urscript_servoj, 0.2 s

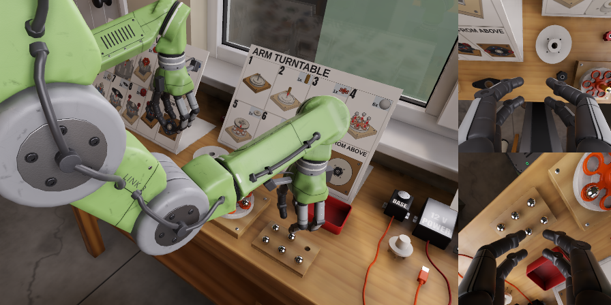R joints 10 -5 24 79 138 122 69, 460 -264 842, 0 0 -100, 51 86 0, 26, tips 18 -21 147, 18 21 147, -18 21 147, -18 -21 147. L joints -15 -20 58 67 130 134 -120, 448 101 927, 0 0 -100, 9 -100 0, 35, tips 19 26 147, 18 -26 147, -18 -26 147, -18 25 147. Torso joints 814. Base. Camera -8 -455 1389, 61 50 -62, 66 -75 4
servoj([0.1747, -0.0808, 0.4205, 1.3766, 2.4138, 2.1208, 1.2072]) # right
rq_move(203) # right
set_thumb([0.018, -0.021, 0.147]) # right
set_index([0.018, 0.021, 0.147]) # right
set_middle([-0.018, 0.021, 0.147]) # right
set_ring([-0.018, -0.021, 0.147]) # right
servoj([-0.2570, -0.3451, 1.0109, 1.1766, 2.2750, 2.3347, -2.0873]) # left
rq_move(184) # left
set_thumb([0.019, 0.026, 0.147]) # left
set_index([0.018, -0.026, 0.147]) # left
set_middle([-0.018, -0.026, 0.147]) # left
set_ring([-0.018, 0.025, 0.147]) # left
set_torso([0.814])
set_base([0.000, 0.000, 0.0000])

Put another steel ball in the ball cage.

servoj([0.1984, -0.0514, 0.3888, 1.3263, 2.4522, 2.0424, 1.0915]) # right
set_ring([-0.018, 0.026, 0.147]) # left
